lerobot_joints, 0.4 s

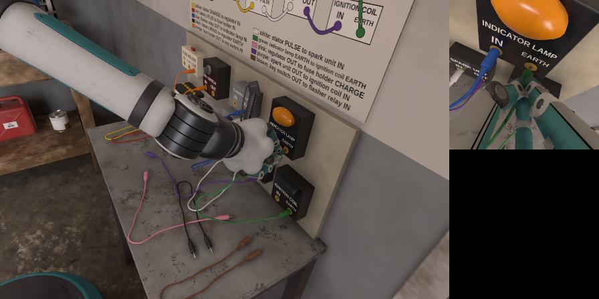R joints 52 29 91 72 40 28, 623 -467 210, 83 -6 -56, -39 -78 -49, 5, tips 0 -7 148, 8 -1 151, 2 8 151, -9 12 147, -13 -5 146. Torso joints 563. Base. Camera 217 -711 553, 59 55 -59, 71 -70 5
{"j1.pos": 51.9, "j2.pos": 28.9, "j3.pos": 91.2, "j4.pos": 71.6, "j5.pos": 40.3, "j6.pos": 27.9, "grip.pos": 3, "thumb_x.pos": 0.0, "thumb_y.pos": -7.2, "thumb_z.pos": 148.4, "index_x.pos": 8.4, "index_y.pos": -0.8, "index_z.pos": 151.0, "middle_x.pos": 2.3, "middle_y.pos": 8.4, "middle_z.pos": 151.0, "ring_x.pos": -9.1, "ring_y.pos": 12.0, "ring_z.pos": 146.8, "little_x.pos": -12.5, "little_y.pos": -5.3, "little_z.pos": 146.5, "t1.pos": 562.6, "forward.pos": 0.0, "left.pos": 0.0, "turn_left.pos": 0.0}

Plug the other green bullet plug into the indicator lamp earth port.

{"j1.pos": 51.5, "j2.pos": 29.0, "j3.pos": 89.8, "j4.pos": 67.3, "j5.pos": 40.4, "j6.pos": 32.4, "grip.pos": 0, "thumb_x.pos": 0.0, "thumb_y.pos": 5.1, "thumb_z.pos": 141.6, "index_x.pos": -12.0, "index_y.pos": 4.1, "index_z.pos": 140.1, "middle_x.pos": -7.6, "middle_y.pos": -10.2, "middle_z.pos": 140.5, "ring_x.pos": -0.6, "ring_y.pos": 1.0, "ring_z.pos": 139.3, "little_x.pos": -0.2, "little_y.pos": -0.3, "little_z.pos": 139.5, "t1.pos": 562.5, "forward.pos": 0.0, "left.pos": 0.0, "turn_left.pos": 0.0}
